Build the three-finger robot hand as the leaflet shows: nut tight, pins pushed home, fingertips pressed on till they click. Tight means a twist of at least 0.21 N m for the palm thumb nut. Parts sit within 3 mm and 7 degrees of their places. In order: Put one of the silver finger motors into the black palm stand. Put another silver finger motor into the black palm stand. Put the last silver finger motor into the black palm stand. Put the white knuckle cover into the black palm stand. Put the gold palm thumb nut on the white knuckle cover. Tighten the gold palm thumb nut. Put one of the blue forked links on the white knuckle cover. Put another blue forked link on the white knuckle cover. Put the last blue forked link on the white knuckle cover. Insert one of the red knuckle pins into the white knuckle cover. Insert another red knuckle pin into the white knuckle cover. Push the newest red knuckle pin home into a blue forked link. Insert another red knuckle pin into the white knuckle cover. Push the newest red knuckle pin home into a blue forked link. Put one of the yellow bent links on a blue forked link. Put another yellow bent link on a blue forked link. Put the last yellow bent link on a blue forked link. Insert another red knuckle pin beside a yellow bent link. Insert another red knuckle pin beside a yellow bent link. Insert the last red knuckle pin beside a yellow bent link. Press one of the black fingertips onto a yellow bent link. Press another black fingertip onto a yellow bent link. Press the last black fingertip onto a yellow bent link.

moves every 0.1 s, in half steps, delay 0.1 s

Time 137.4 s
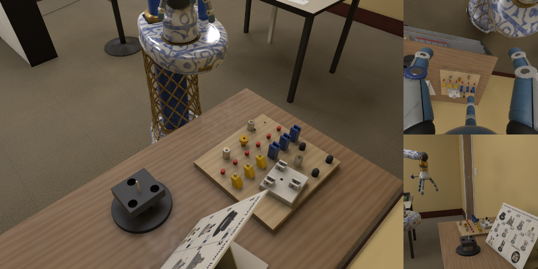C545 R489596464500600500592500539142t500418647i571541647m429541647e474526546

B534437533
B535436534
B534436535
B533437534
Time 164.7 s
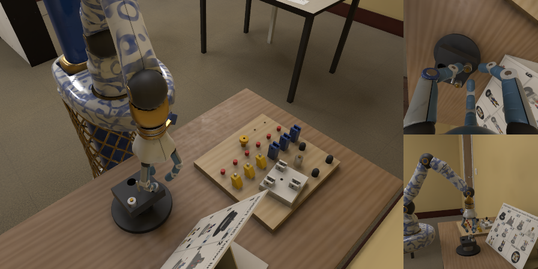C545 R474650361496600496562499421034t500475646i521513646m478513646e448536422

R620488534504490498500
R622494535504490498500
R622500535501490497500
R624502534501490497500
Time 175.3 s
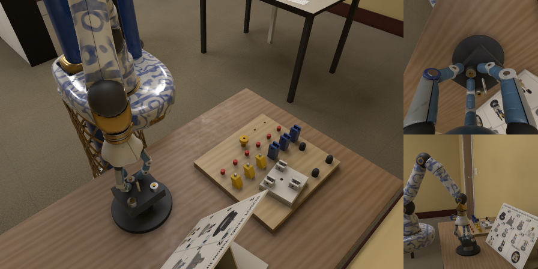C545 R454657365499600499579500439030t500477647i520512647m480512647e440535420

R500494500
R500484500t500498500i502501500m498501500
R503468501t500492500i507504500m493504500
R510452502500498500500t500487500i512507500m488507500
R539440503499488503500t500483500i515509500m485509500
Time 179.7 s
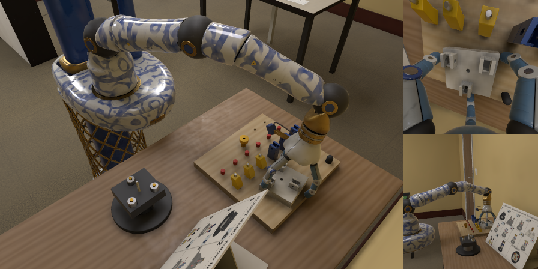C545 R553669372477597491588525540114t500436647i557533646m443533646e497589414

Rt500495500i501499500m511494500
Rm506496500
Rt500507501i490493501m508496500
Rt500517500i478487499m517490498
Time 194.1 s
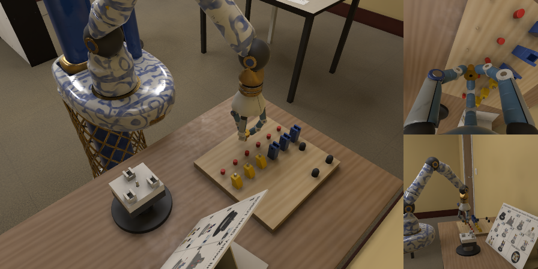C545 R530660408500600500561500421020t500483646i515509646m483510646e474543433

R500492500i478489486m524485484
R497482499
R491466496498498501500
R480450487498492501500
R455438469500482500500
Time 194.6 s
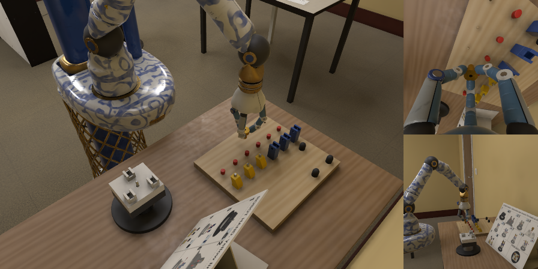C545 R529656408500600500562500421020t500483646i515509645m483510646e471542434

R428432449500470500500
R411440437498462501500
R401450431498458501500
R397460428499456503500i479488487
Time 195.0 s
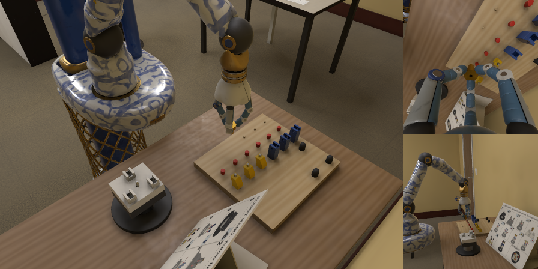C545 R516643398501600499576498435020t500483646i515509645m482510646e458534434

R394468426499456503500
R393474424496454502500
R391478425496454502500
R391482425497454504500
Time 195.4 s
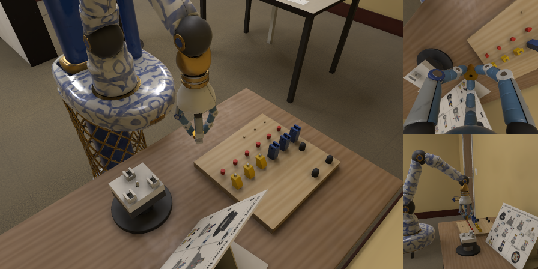C545 R493636382502600498593497464020t500483646i515509645m483510646e445530435

R393488424497454504500
R395498425496456502500
R402508433496460502500
R429522451499470503500
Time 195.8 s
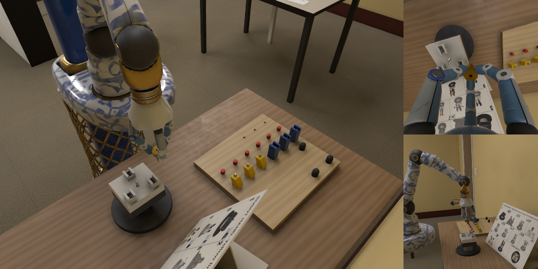C545 R470633366502600496600498497020t500483646i515509645m483510646e438530432

R455532469499482503500
R479528486498492501500
R494518496
R500508500498500501500
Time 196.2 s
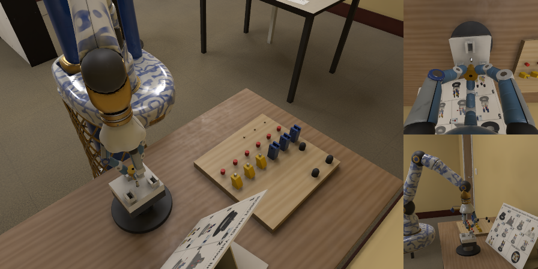C545 R459639358502600496599498513020t500483646i515509645m482510646e437532426

Rt499518490i479489488m525486484
hold
hold
hold
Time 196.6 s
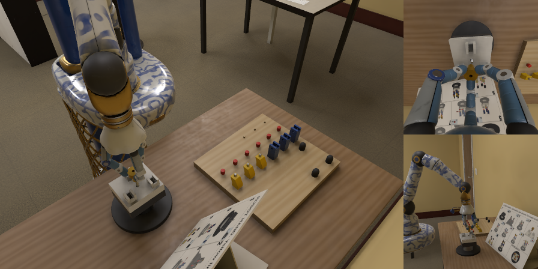C545 R459640358502600495599499513020t500484646i515509646m483510646e437532425

R500502500
R500504500
R499506503
R499510503503500501500
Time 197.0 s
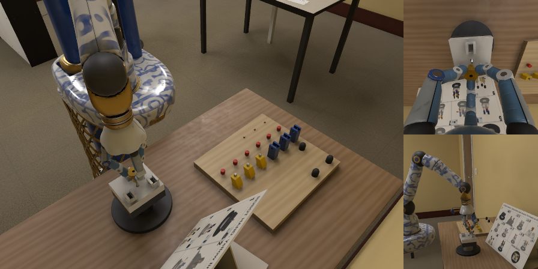C545 R459640358502600495599499513020t500484646i515509646m483510646e437532425

R499510503
R499510503
R499508503
R498506501
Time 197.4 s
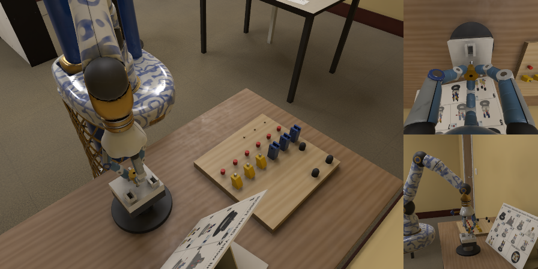C545 R459642358501600496599499513020t500484646i515509646m483510646e437533424

R500508500
R500510500t499517491
R500510500
R500508500
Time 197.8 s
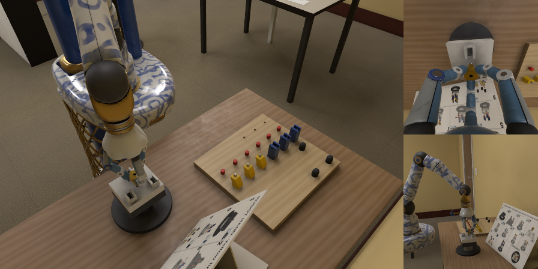C545 R459644359501600496599499513020t500484646i515509646m483510646e438533423

R500508500
R500506500
Rt499517491m525484483
hold
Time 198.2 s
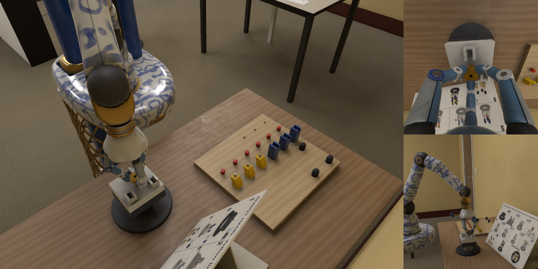C545 R459646359501600497599499513020t500484646i515509646m483510646e438534422

hold
R500502500501548502500t499524486i471485480m532480474
R502502499499598503500t499525485i469484478m534480472
R502500499499618503500t499525485m534479472
R502500499499620503500t499525484
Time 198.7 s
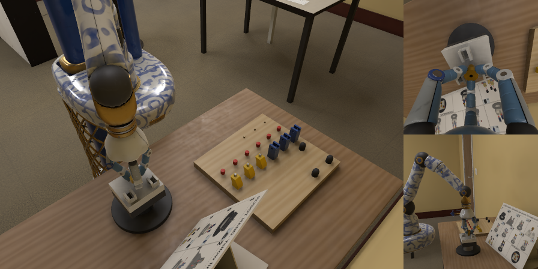C545 R459646359499600497598500478020t500484646i515509646m483510646e440534422

R501500497499620503500
R501500497499620503500e535508498
R499500498499620503500
R498500496499620503500
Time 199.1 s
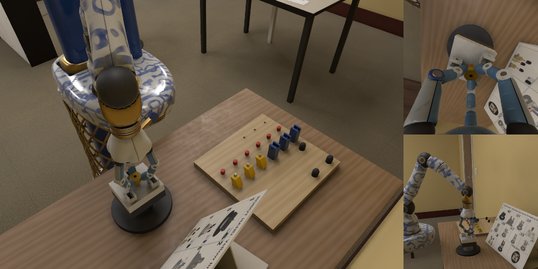C545 R460646359495600499544501410019t500484646i516508646m484511646e446535423

R498500496500620504500
R498500496500620504500
R496500497499620503500
R495500498499618503500t499525485i468487479m534478472
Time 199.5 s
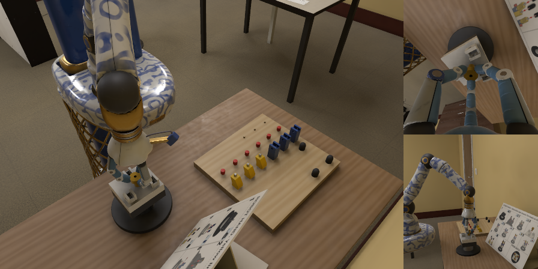C545 R460646358495600504458501409019t500484646i516508645m484510646e452537422

R496500500502618504500
R496500500502620504500
R496500500500620504500
R496500502500620504500
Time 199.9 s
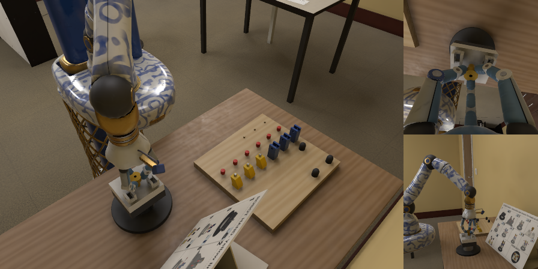C545 R460646358498600508403500475019t500483646i515508645m483510646e457539421

R495500503501620502500
R496500504501620502500t499526484m533479472
R497500504502620504500t499526484i469487479
R497500504502618504500t499520489i476489486m527483481
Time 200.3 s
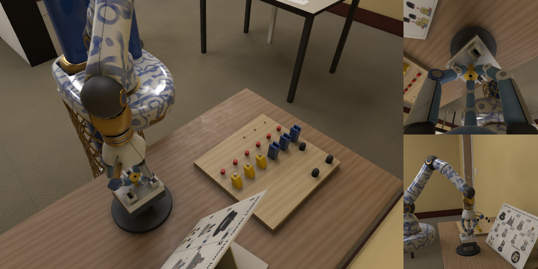C545 R460646358503600507420499560019t500483646i515508645m483509646e462541422

R498500505502620504500t500507497i491496496m510494495
R500500504501612502500t500499500i500499500m501500500e537514515
R499500503501568502500t500499500i501500500m499501500
R501500502501516502500t500498500i501501500m499501500
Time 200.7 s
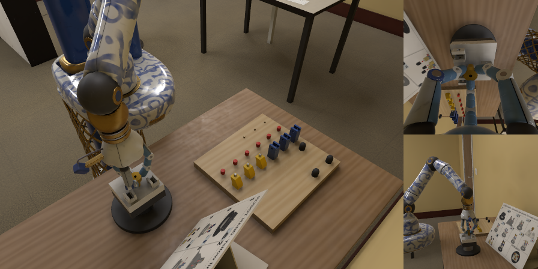C545 R459646358506600503495497600022t500482646i516509646m482510646e468543425

R501498502498454505500t500498499i501502499m498501499
R504496503497406508500t500494500i504504500m495502500
R503496501496384506500t500491500i507505500m494503500
R500498500498380501500t500492500i506504501m496502500
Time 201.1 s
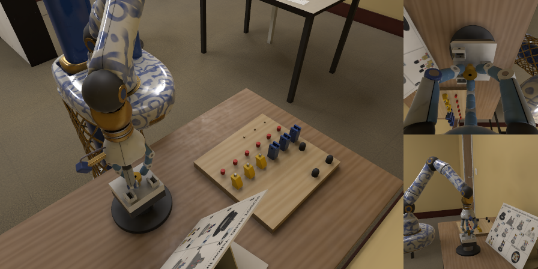C545 R459646358502600503470498595028t500478646i518510645m480511646e468542426

R500498500501382497500t500496500
R500498500501382497500t500500501m500501500
R500498500500382496500t500501500
R500498500500382496500t500501500i501500500
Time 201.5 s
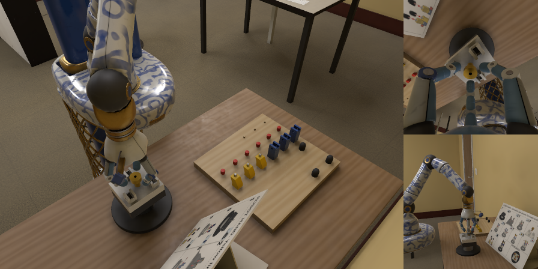C545 R459646358499600503407499536040t500471646i523514646m476513646e460539425

R499500498501382497500
R500500500501382497500
R500500500500382496500
R500498500500380496500
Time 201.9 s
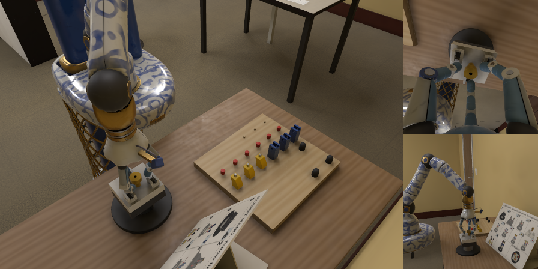C545 R460646358500600503413501451040t500472646i524514646m476514646e454537424

R500500500501382497500
R500500500501382497500
R500500500501382497500
R500498500501382497500
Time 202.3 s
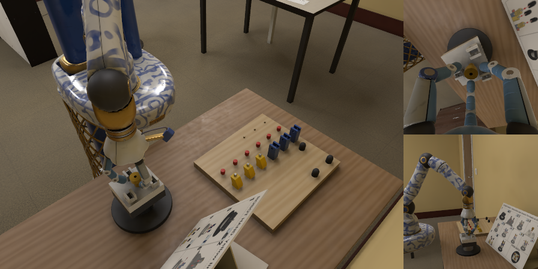C545 R459646358500600502484502401040t500472646i524514646m476514646e448536422

R499500498501382497500
R499500498501382497500
R500500500501382497500
R501500502501382497500t500503500i498499500m502499500
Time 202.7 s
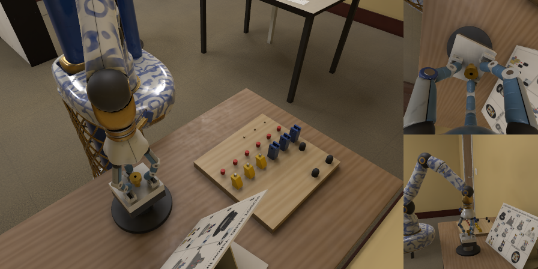C545 R459646358500600502566502425040t500472646i524514646m476514646e444535421

R500500500501382497500t500508500i493496500m506496500
R500500500501390497500t500512500i490495500m510494500
R500500500501430497500t500511500i490494500m510494500
Rt500503498i495498498m504497498
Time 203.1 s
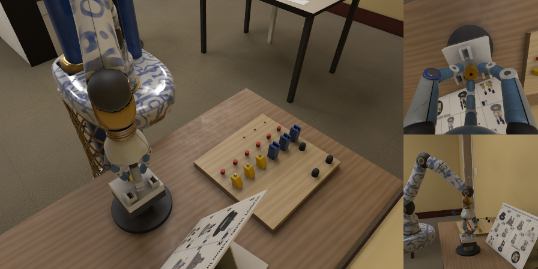C545 R459646358500600502600500502028t500479647i519511647m480511647e440535420

R500500500t500512493i484490490m516491490
R500502500500500500500t500522487i473484480m528484480
Rt500525485i470482477m531483477
Rt500525485i469483477m531483476
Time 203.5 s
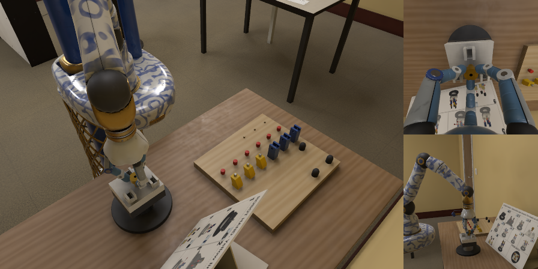C545 R459646358500600502599500513021t500482645i516509646m483509646e439535419

Rm531482476
hold
R500496500i469484477
hold
R499496498
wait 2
R500496500500550500500
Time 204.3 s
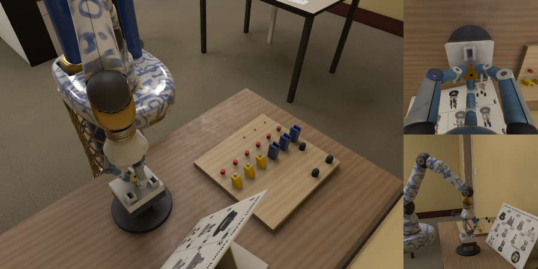C545 R459646358500600503599500513020t500483645i516508645m484510645e439535419

R500496500501600502500
R500496500502616504500
R500496500501618502500i468486477m530480476
R497496499499618503500
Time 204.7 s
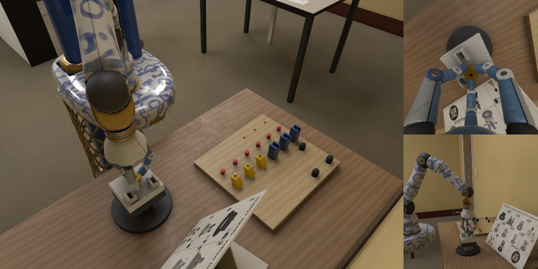C545 R459646358500600503590501457020t500483645i516507645m484510645e442535420

R498496501501618502500
R498496501501620502500
R498496501501620502500
R498496501502620504500
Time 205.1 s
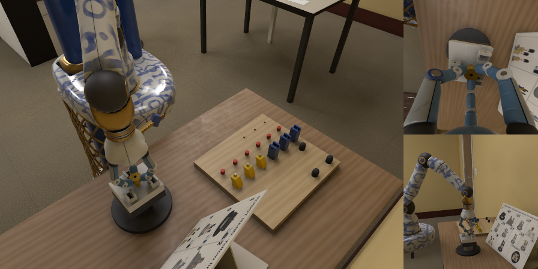C545 R460646359502600503523502403020t500483645i516507645m485510645e445535421

R498496501502618504500t500524486i467487476e527504509
R498496501501618502500
R496496502501618502500
R496496502501620502500
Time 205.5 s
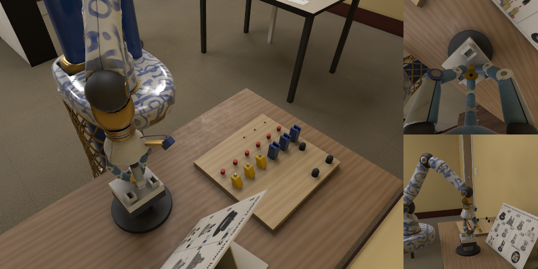C545 R460646358502600502439503421020t500483645i516508645m484510645e450536423

R497496504502620504500
R497496504502618504500
R499496503502618504500
R499496503501618502500
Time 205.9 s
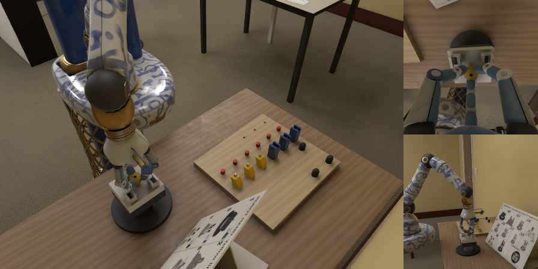C545 R460646358502600501400502498020t500483645i516508645m484510645e456537425

R499496503501618502500i467487477m530479476
R499496503501620502500
R500496504502620504500t500519490i475489484m524484483e546520511
R502496504504618503500t500507497i491496496m509495496
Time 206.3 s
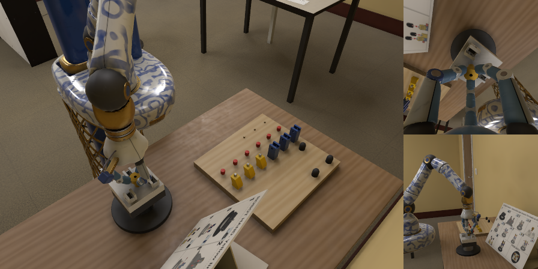C545 R460646358501600500435501576020t500483645i515508645m483509646e463539426

R502498504503610501500t500499500i501500500m501501500e551526508
R501498502501570502500i501500500m499501500
R501498502501518502500t500499499i501501499e518510504
R499496503502454499500t500499499i500502499m498501499e493496499
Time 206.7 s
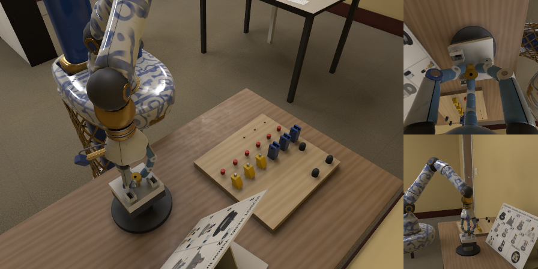C545 R460646358500600500504500600024t500480646i519508646m483511646e472544428

R499496503503406496500t500494500i503504500m495503500
R498496501501384497500t500493500i505505500m494503500
R498498501499380498500t500493501i505504501
R500498500499382498500t500496501m497501501
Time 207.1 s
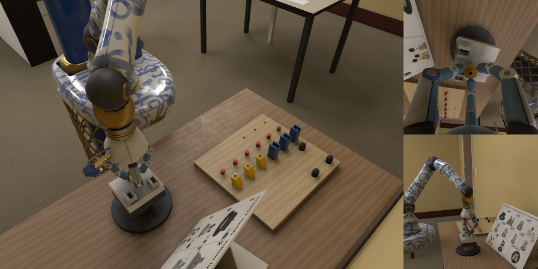C545 R460645358501600502449499586033t500475646i521511646m479513646e467542427

R500500500499382498500t500499501
R500500500499382498500
R500498500498382496500
R498498501500382496500
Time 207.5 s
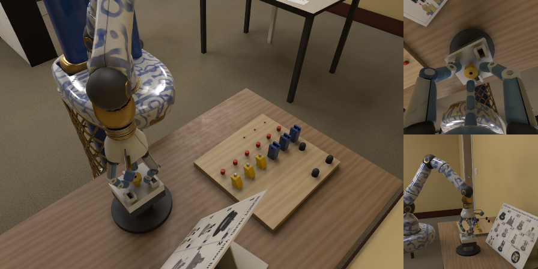C545 R460645358500600501401500515040t500472647i524514646m476514647e459538426

R498500501501382497500
R500500500499382498500
R502498499499382498500
R500498500499382498500
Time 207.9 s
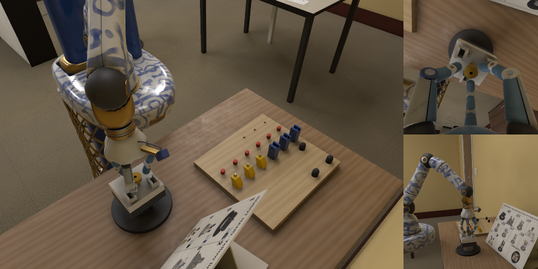C545 R460645358501600502426502433039t500472647i524514646m476514647e453536424

R499500498499382498500
R500500500501382497500
R500500500501382497500
R500500500499382498500
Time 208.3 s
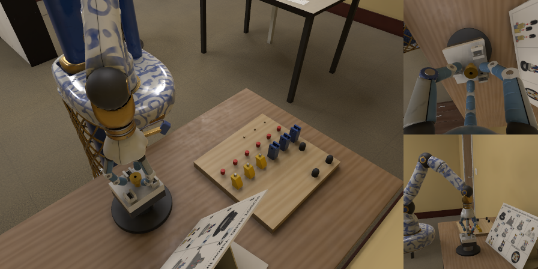C545 R460645358501600502506502400039t500472647i524514646m476514647e448535423

R500500500499380498500
R500498500499382498500
R500498500501382497500t500503500i498499500m503499500
R498500501501382497500t500509500i493496500m508496500
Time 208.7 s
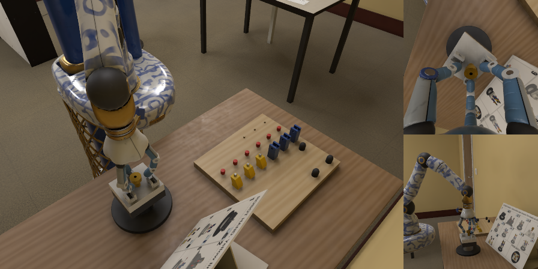C545 R460645358501600501581500442039t500472647i524514646m476514647e443535422

R500502500499390498500t500512500i490494500m511494500
R500502500499430498500t500511500i490494500m510494500
Rt500507497i492495496m509495496
Rt500516491i481489488m521488486
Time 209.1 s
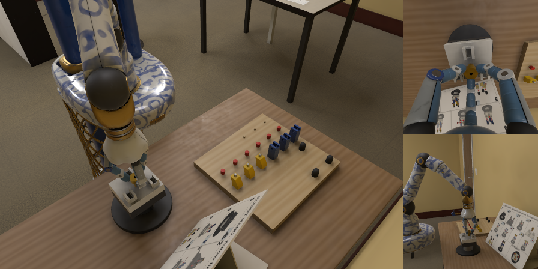C545 R459645358501600502599499512023t500481648i517510647m483510648e440535420

Rt500523485i473484479m530483477
R500500500500500500500t500521488i475486483m528484480
Rt500524485i471485478m531482476
R500498500500508500500t500524485i470485477m532481474
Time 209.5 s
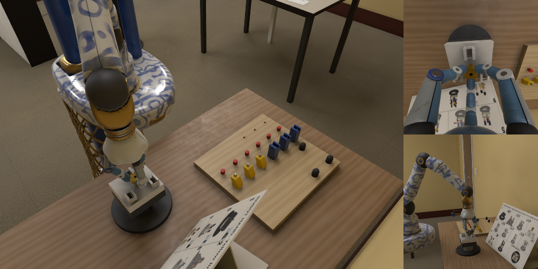C545 R459646358501600502599499513020t500483646i516508645m484510646e440535420

R500498500500550500500
R500498500501594502500t500524485i469485477m532480474
R501498502501614502500
R500498500501618502500
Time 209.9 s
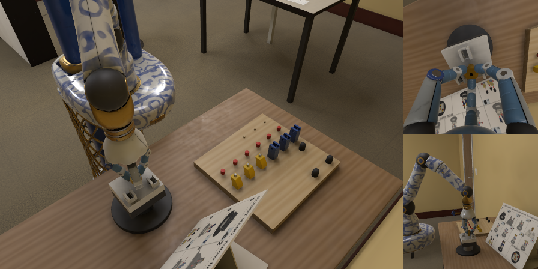C545 R459646358501600502597499478019t500483645i517507645m485511646e441535421

R500498500500618500500i468487477m530478474
R500498500498620501500
R498498501501620502500
R498498501501618502500
